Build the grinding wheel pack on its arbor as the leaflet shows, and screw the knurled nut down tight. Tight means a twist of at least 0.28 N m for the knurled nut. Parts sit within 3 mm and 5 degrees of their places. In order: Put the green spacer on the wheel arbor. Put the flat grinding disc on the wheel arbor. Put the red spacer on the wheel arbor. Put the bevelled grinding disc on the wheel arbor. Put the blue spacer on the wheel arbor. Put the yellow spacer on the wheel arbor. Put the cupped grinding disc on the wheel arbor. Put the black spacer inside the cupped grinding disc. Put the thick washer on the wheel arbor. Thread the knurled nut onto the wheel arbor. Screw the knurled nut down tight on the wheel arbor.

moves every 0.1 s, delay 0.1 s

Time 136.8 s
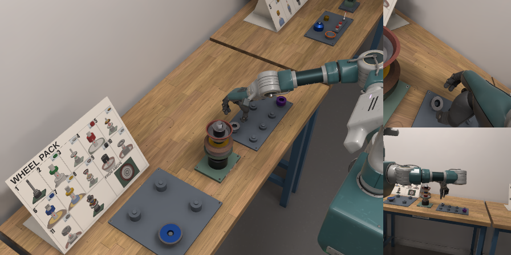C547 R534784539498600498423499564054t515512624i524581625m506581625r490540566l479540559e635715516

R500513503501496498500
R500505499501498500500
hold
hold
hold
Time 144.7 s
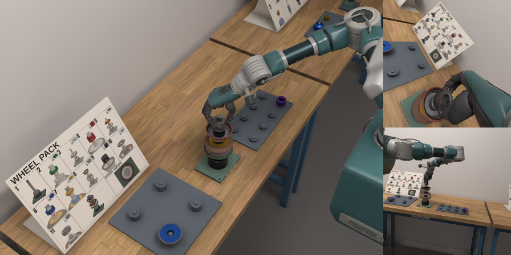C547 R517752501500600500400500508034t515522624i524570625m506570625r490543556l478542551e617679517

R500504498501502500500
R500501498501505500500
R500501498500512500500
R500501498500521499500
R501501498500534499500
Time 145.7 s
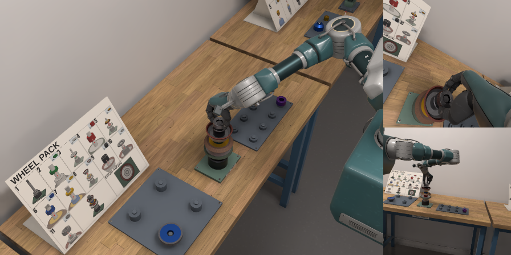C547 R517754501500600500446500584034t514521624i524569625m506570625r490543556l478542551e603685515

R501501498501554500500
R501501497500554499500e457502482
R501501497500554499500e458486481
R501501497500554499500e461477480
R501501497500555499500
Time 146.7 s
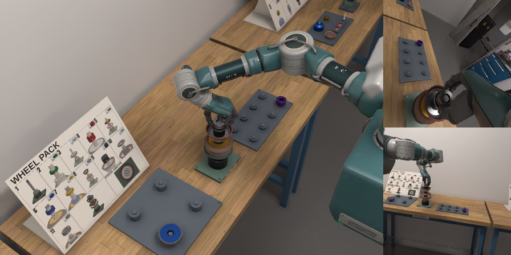C547 R517755501500600500599500511033t515522624i524570625m506571625r490543556l478542551e568684500

R500500497500554501500
R500500498500554501500
R500500498500554500500
R500500497500555500500
R500500497500554501500
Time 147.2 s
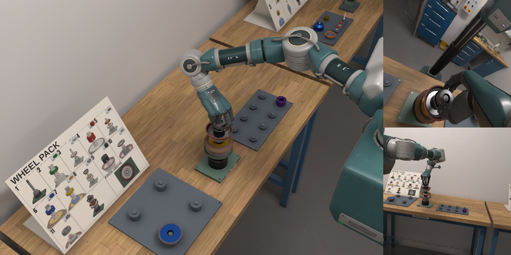C547 R517754501501600501561500421034t516522624i524570625m506571625r490543556l478542551e574685504

R500500498499554501500
R500500498500554501500
R499500498500554501500
R500500498500554501500
R500500498500553501500
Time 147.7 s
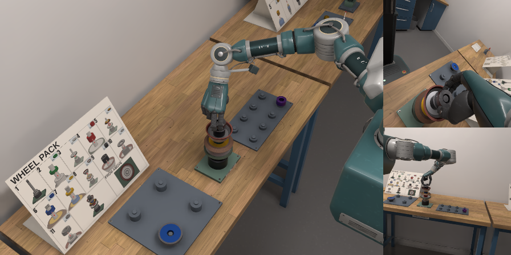C547 R517755501501600501464501407034t516521624i524570625m506570625r490543556l478542551e599685514

R500500498500543501500
R500500498500531501500
R499500498500517501500e507489500
hold
hold
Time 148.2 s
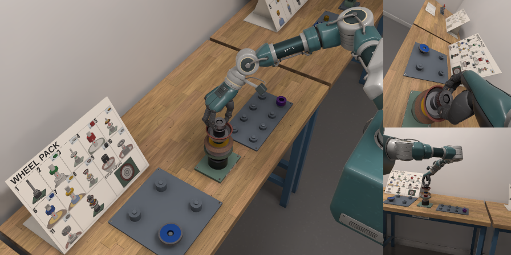C547 R517755501500600500413500450033t515521624i524569625m506570625r490543556l478542551e612678517

hold
R500499498500497500500t501514497i499495499m500494498
R500500498500493500500t500505499i500498499m500498499
R500500498500483500500t500499500i500501500m500501500
R500500498500473499500t499499500i500501500
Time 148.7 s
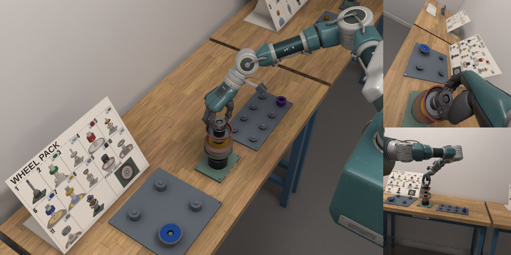C547 R517755501500600500415500447034t516520624i523570625m506570625r490543556l478542551e612678517

R500500499500461499500t499498500i500502500m500502500
R500500499500452500500t499498500i500502500m500503500
R500499498499448500500t500496500i500505500m500506500r500499501l500500501
R500499498499447500500t500494500i500508500m500508500r500498504l501498503
R501499498500446500500l501497504
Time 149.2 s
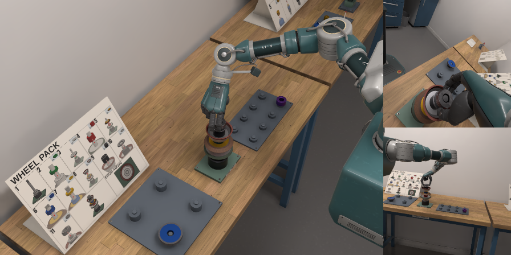C547 R517755501500600500474500403041t515517624i524573625m506574625r490543556l478542551e596686514

R501499498501446500500t500497500m500504500r500499507l500499504
R501499498501447499500r500499505l500499502
R501499499501447499500r500499504l500500502e462496477
R500499499501447500500r500500502
R500498499501447500500r500500502l500500502e476487483
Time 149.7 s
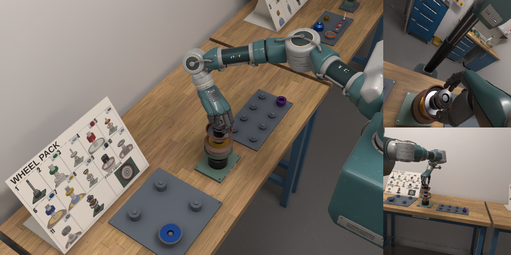C547 R517755501500600499568500427053t515512624i524580625m506580625r490540564l478539556e573687503

R501498499501447499500i500501500e481480485
R501499500502447500500l500500502
R501500500501447500500
R501499500501447500500
R501499499501447500500l501500501
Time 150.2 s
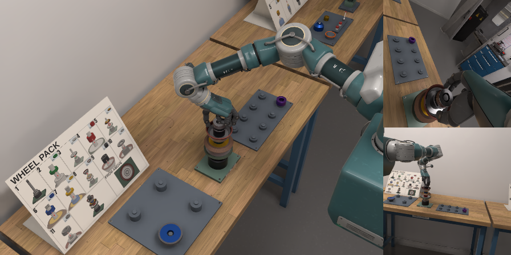C547 R517755501500600499598500518053t515512624i524581625m506581625r490540566l478539559e567678498

R501499498500447500500
R501499498500447500500
R500499498500448500500
R500499498500448500500
R500500499500448500500
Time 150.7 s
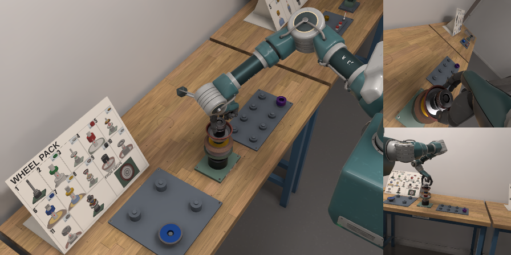C547 R517754501500600500537500593053t515512624i524581625m506581625r490540566l479539559e576669503

R501500499500447500500e540497519
R501500498499447500500e548511522
R501499498499448500500
R500499499499448501500e551514516
R500499498500451501500
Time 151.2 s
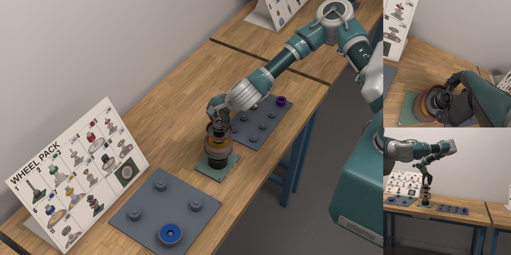C547 R517755501501600500442501581053t515512624i524581625m506581625r490540566l479539559e598669513

R501500499500455501500
R500500500499461501500e520500502
R499499500499469501500e515503502
R499499500499481501500
hold
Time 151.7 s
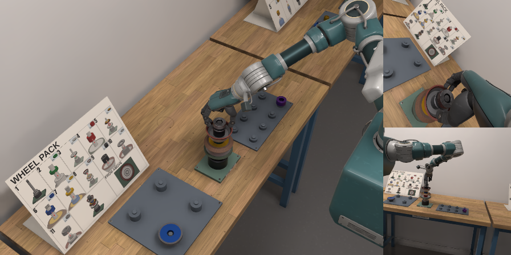C547 R517755501501600501401501515053t515512624i524581625m506581625r490540566l479539559e613671516

R500499499500499500500
R500499499500500500500
hold
Rt500501500i500499500
Rt500505500i500495500m500495500
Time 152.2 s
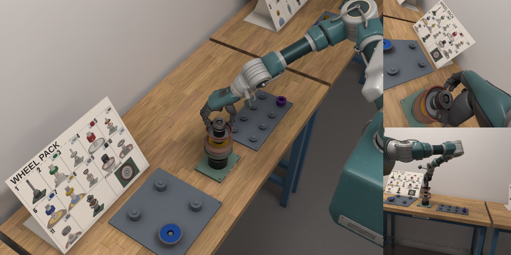C547 R517754501500600500400500508053t515512624i524581625m506581625r490540566l479539559e613670516

hold
Rt500505500i500496500
Rt500504500i500496500m500496500
Rt500504500i500496500m500496500
Rt500504500i500496500m500496500
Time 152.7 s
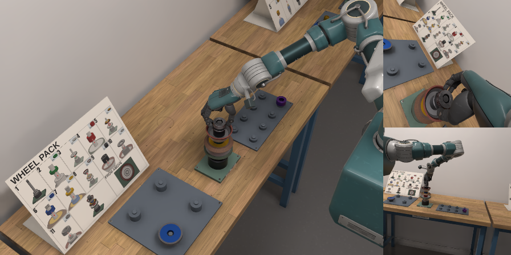C547 R517754501500600500400500508041t515518624i524575625m506574625r490540566l479539559e613671516

R501499498500501500500t500504500i500496500m500496500
Rt500499500m501496501
R500500498500503500500t500501500i500501500m501500500
R500500498500505500500t500509499i499498500m500497499r500500499l500500499
R501500497500512500500t501518496i499494499m499494497r500500497l500500497
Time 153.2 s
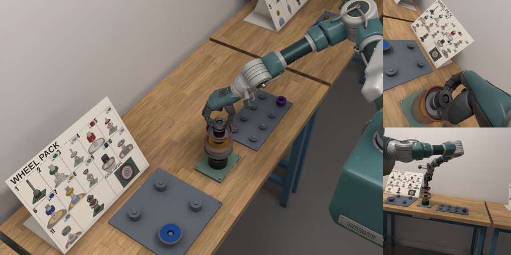C547 R517754501500600500401500512037t515519625i524572625m507571626r490540566l479539559e614671516

R501500497500521500500t502515497i499494499
R500500498501532500500t503511498i500495499m500495498r500500497e492516501
R499500498501544499500t503512497i499494499m500493498r500500497l501501498
R499500498501552500500t503514497i499493499l501501498
R499499498501553500500t502516496i499492498m500492497r500500497l501501498
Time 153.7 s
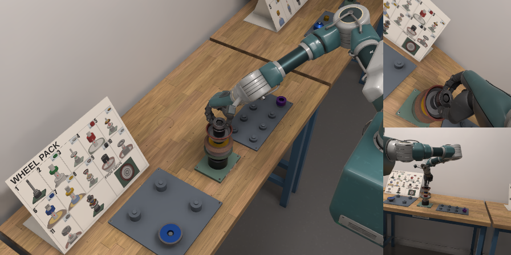C547 R517755501500600499424501565034t515522624i524572625m506571625r491540561l479540556e609676516

R500499498501553500500t503518495i499491498m500491497r500500497l500500498
R500499498501554499500l500500498e453502485
R500499498500554499500r499501498l500500498
R500499498500553499500r499501498l500501498
R500499498500553499500e463501481
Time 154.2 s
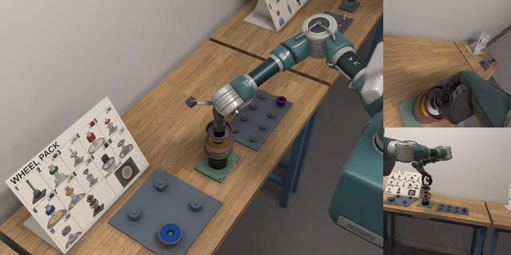C547 R517755501500600500514500599033t515523624i524571625m506571625r490540558l479540553e586680510

R500499498501553499500e463488478
R500499498501553499500r500502499l500501499e469488479
R500499498500554500500e476498483
R500499498500554500500e482502486
R500499498500553500500e488505490
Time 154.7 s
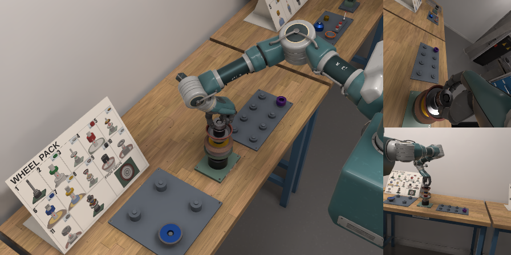C547 R517755501500600501591500541033t516523624i524571625m506571625r490542556l478542551e569678500

R500498498500553500500
R500498498500553501500
R500499498500553501500
R500499498500553501500
R500499498500553500500
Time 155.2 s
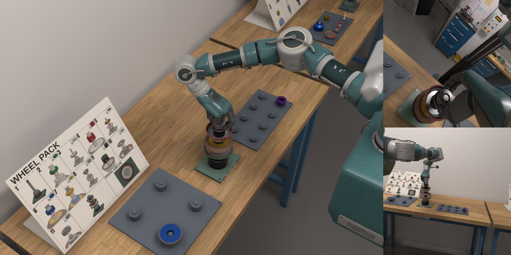C547 R517755501500600500584500445033t517523624i524572625m506571625r490543556l478542551e568683500

R500499498500553500500e528502518
R501499498500552500500
R501499498501552501500t500517496
R501499497501553501500
R500499497500553500500
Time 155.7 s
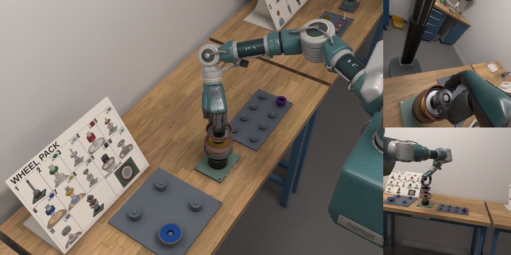C547 R517755501500600501499501400033t517523624i524571625m506570625r490543556l478542551e586684510

R500499498500553500500
R500499498500553501500
R500499498500546501500
R500499498500535501500
R500499498500521501500
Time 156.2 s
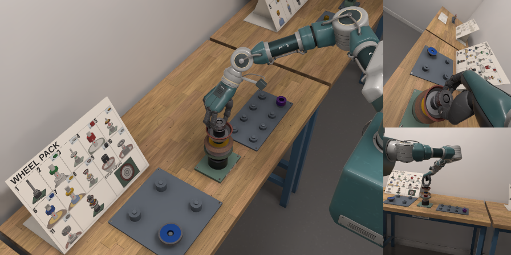C547 R517755501501600500420500441033t515522624i524571625m506570624r490543556l478542551e609678516

hold
hold
Ri499493498m500493498
R500499498501497500500t501509498i500496499m500497499
R500499498501493500500t500499500i500501500m500499500
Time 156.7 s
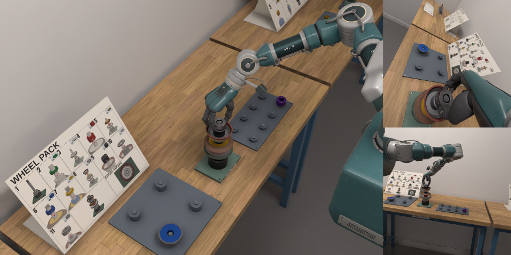C547 R517755501500600499413499451033t514522624i524570625m506570625r490543556l478542551e612675516

R500499498500484499500m500501500
R500499498500473499500t499499500i500502500m500502500
R500500498500461500500t499499500i500502500m500503500
R500500498500451500500t499497500i500504500m500503500
R499500498500447500500t500493500i500507500m500508500r500498503l500500502
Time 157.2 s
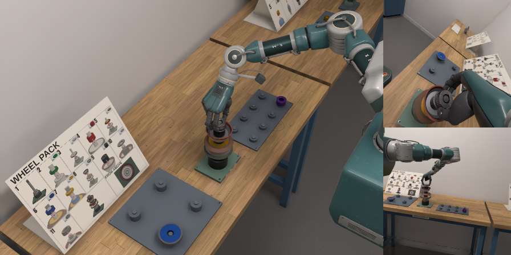C547 R517755501500600500447500415039t515519624i524573625m506573625r490543556l478542551e605681516

R499500498500447500500i500507500r500498506l501498505
R501499498500447499500t501496500r500498506l501497505
R502499499500446499500r500500503l501498505
R501499499501446499500r500500502l500500503
R501500499501447499500r500500502l500500502
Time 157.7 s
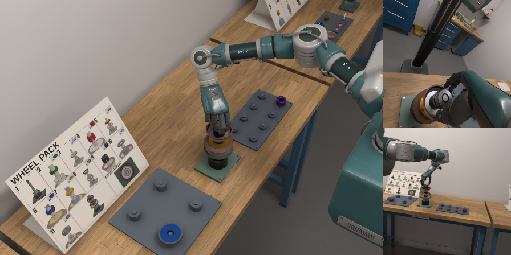C547 R516755501499600499543499410053t515513624i524580625m506580625r490540562l479539557e581686508

R501499499501447499500l500500502e470494479
R501499499501447500500r500500502
R501499499501447500500r500500502
R501499499502447499500r500500502
R501499500502447499500
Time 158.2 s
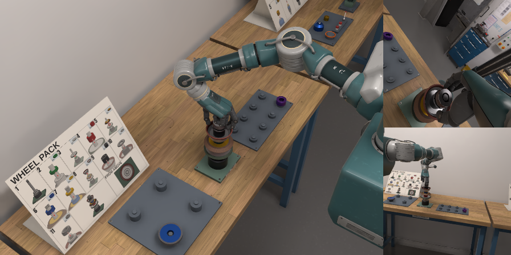C547 R517755501500600499599500488053t515513624i524580625m506580625r490540565l479540559e568683499

R500499499501447500500e503482501
R501499499500447500500
R501499499500447500500
R501500499500447500500
R500499498500448500500
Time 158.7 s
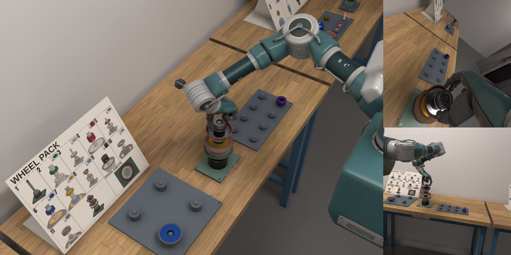C547 R517755501500600500563500578053t515513624i524580625m506580625r490540566l479540559e571673501

R500499498500448500500e525483512
R501500498500447500500
R501500498500447500500e540500519
R501499498500448500500
R501499499499448500500e552514520
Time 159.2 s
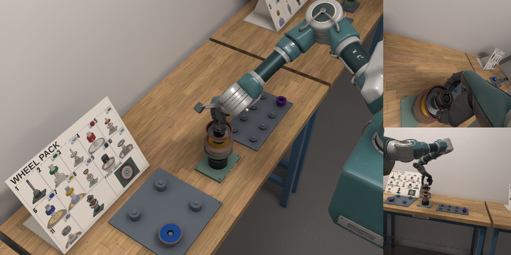C547 R517755501501600500468500595053t515513624i524580625m506580625r490540566l479540559e587667509

R500499499499448500500
R500500499499451501500
R500500499499455501500
R500499499499461501500
R499499500499469501500e514502502
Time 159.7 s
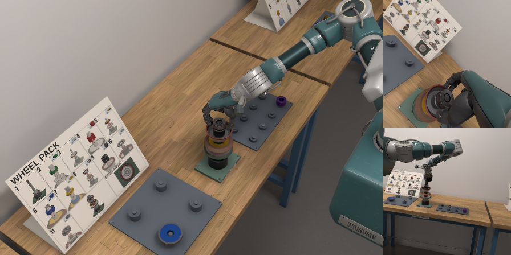C547 R517755500501600500403501525053t515513624i524580625m506580625r490540566l479540559e611668515

R499499501500481501500
R500500500
hold
R500499498499500500500
hold
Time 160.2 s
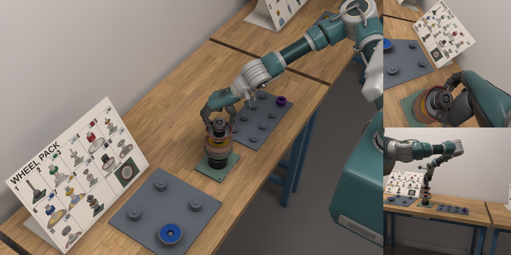C547 R517755501500600500400500508053t515513624i524580625m506580625r490540566l479540559e613669516

hold
Rt500501500i500499500
Rt500505500i500495500m500496500e502506501
hold
Rt500505500i500495500m500496500e503507501
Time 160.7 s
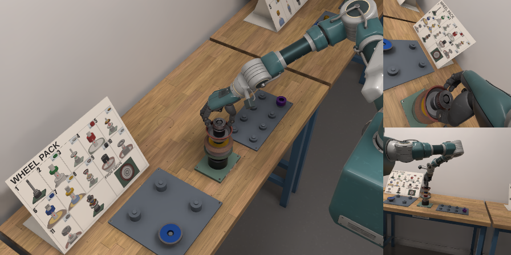C547 R517755501500600500400500508048t515515624i524578625m506579625r490540566l479540559e613670516

Rt500504500i500496500m500496500
Rt500504500i500496500m500496500
R500499498501501500500t500504500i500496500m500496500
Rt499500500i500496500m501496500
R500499498500502500500t500499500i500496500m501496500
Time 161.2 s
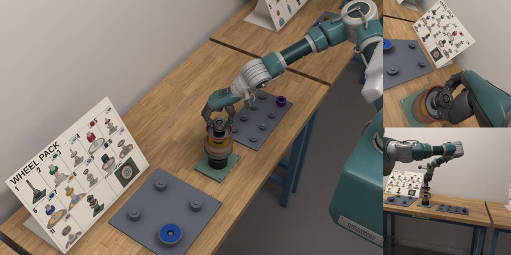C547 R517755501501600500400500509037t515520624i524572625m506572625r490540566l479540559e614672516

R500500498500504500500i500501500m500496500
R501500498500507500500t500506499i500499500m500499500
R502500498500515500500t501514498i499496499m499497499r500500498l500500498
R501500498500525500500t502520496i499492499m500494498r500500497e496512501
R500500498501538500500t502514498i499494499l501500497e488520501
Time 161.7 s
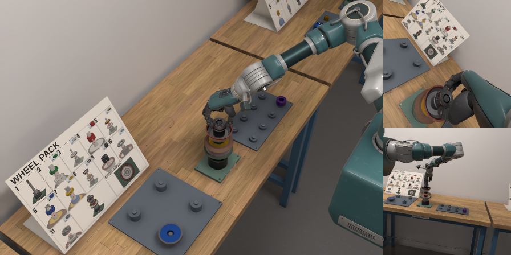C547 R517755501500600500404501527035t514522624i524571625m506572625r490540565l479540558e614673516

R500500498501548500500i499492499m500492498r500500497
R500500499500552500500t502515497i499491498m499490497r500500497l501501498
R500500498501553500500t502517496i499490498l500500498
R500500498501554499500t503520495m499489496r500500497l500500498e452505487
R500500498500553499500l500500498e453500484
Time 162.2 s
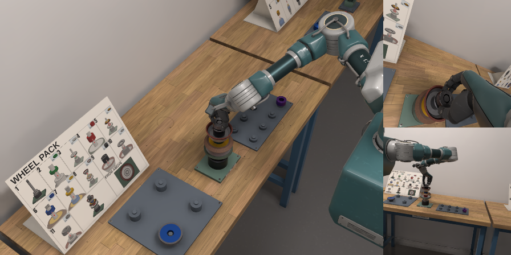C547 R517755501499600500463500593033t515522624i524570625m506571625r490540561l479540555e599681515

R501499498500553499500r500501497l500501498
R501499498501553499500l500501498e461504482
R501500498500553499500
R501500498500553499500t502519495i498490497r499501498l500501498
R501499498500553499500
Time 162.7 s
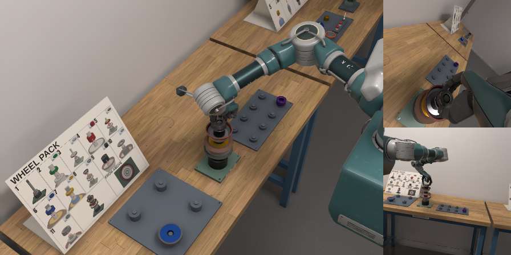C547 R517755501500600500558500581033t515522624i524570625m506571625r490541558l479541552e578683506

R500499498501553500500
R500499497501553500500r500502499
R500499497500553500500e484484489
R500499497500553500500e485472491
R500498498501553500500
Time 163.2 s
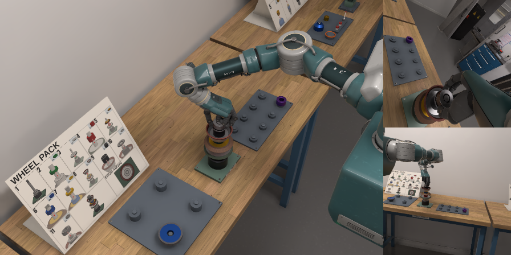C547 R517755501500600500600500494033t516522624i524570625m506571625r490543556l478542551e568686500

R500499498500552501500
R500499498500553501500t499519496m500490497
R500499497500553500500t499517496i499490498m500491497
R500499497500553500500t499513498i499492499m500493498
R500499497500553500500i499493499
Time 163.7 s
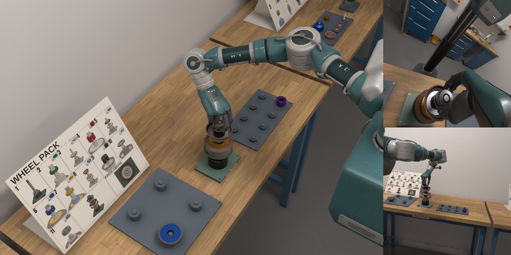C547 R517755501501600500549500413033t516522624i524570625m506571625r490543556l478542551e575686504

R500499497500553501500
R499500498500553501500t499514497
R499500498500553500500
R499500498500553500500
R499500499500551501500
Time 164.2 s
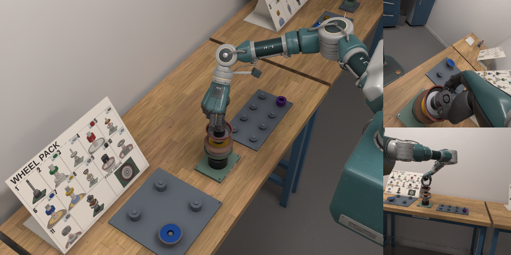C547 R517755501501600500453501412034t515521625i524569625m506570625r490543556l478542551e599685515

R499499499500541501500
R500499498500529501500t501516497
R499499498500516501500t502515497
hold
Rt503517496m500493497
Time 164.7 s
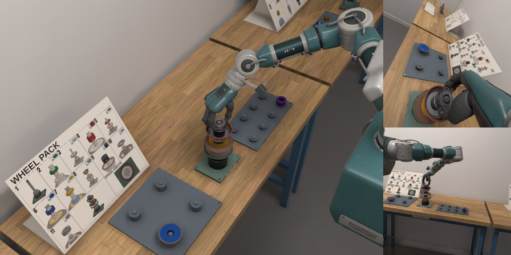C547 R517755501500600500413500451034t514521624i524569625m506570625r490543556l478542551e613679517

Rt503519495i499493498m500492497
Rt502515497i499494499m500493498
R500499499500497500500t500505500i500498500m500498500
R500499499500493500500t500499500i500501500m500501500
R500499498500483500500t499499500i500501500m500501500
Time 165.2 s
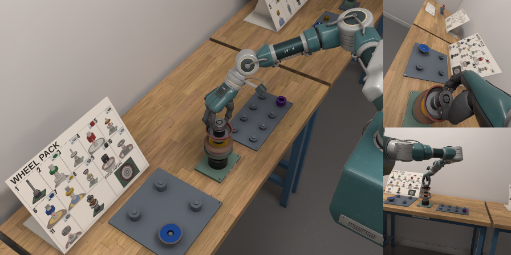C547 R517755501500600500414500448035t515520625i524570626m506570625r490543556l478542551e613679517

R500500499500473500500t499498500i500502500m500502500
R500500499500461500500t499498500i500502500m500503500
R500500498500452500500t500495500i500507500m500506500r500499501l500499501
R500500498500447500500t500494500i500510500m500508500r500499502e452509488
R500499498500446500500i500508500r500498506l501498505
